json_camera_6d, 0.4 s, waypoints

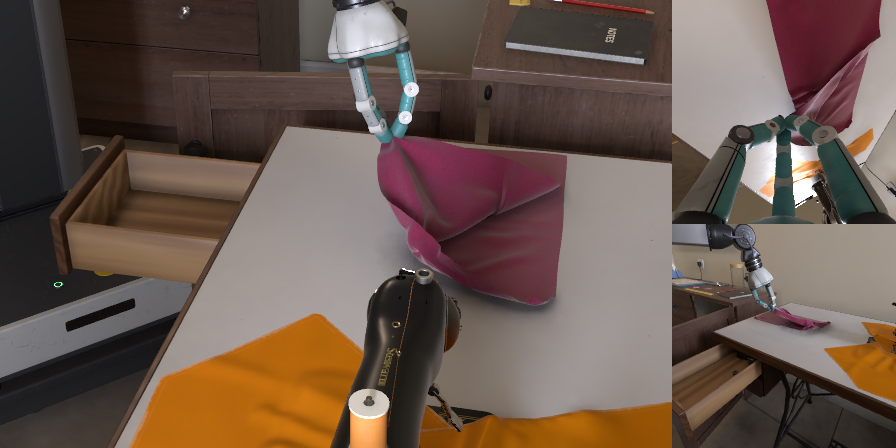R 61 -116 1287, 23 94 26, 50 11 -86, 0, tips 0 -6 147, 7 5 149, -6 3 149. Camera 1458, 0 -84 -54
{"arm": {"position": [0.061, -0.116, 1.287], "rotation": [0.832, -0.331, 0.444, 0.503, 0.115, -0.857], "gripper": 0.000, "thumb": [0.000, -0.006, 0.147], "index": [0.007, 0.005, 0.149], "middle": [-0.006, 0.003, 0.149]}}

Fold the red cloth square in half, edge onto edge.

{"arm": {"position": [-0.015, -0.116, 1.294], "rotation": [0.833, -0.329, 0.445, 0.512, 0.155, -0.845], "gripper": 0.000, "thumb": [0.000, 0.001, 0.143], "index": [-0.005, -0.003, 0.142], "middle": [0.005, -0.002, 0.142]}}
